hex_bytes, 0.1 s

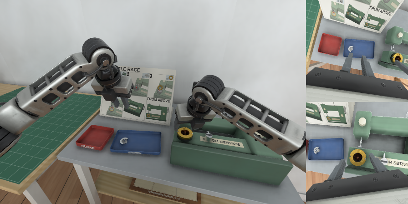R 125 340 413, -5 90 43, 99 0 12, 72. L -112 262 439, 9 91 40, 98 0 -21, 26. Camera 497, 0 50 87, 100 0 0

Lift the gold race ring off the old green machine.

80280085480080080058E800800800800800800C27
